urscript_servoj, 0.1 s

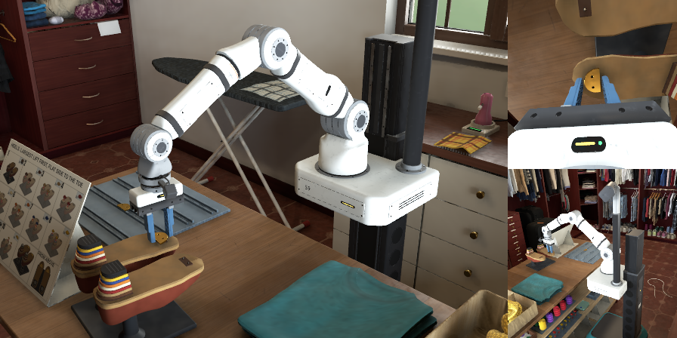R joints 0 46 74 0 60 97, 712 0 151, 0 -1 -100, 99 -12 0, 34. Torso joints 505. Base. Camera 1305 980 806, -61 -68 -41, -74 68 -2
servoj([-0.0016, 0.8010, 1.2928, -0.0076, 1.0521, 1.6962])
rq_move(176)
set_torso([0.505])
set_base([0.000, 0.000, 0.0000])

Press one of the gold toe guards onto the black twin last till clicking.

servoj([-0.0028, 0.7990, 1.2946, -0.0076, 1.0525, 1.6973])
rq_move(255)
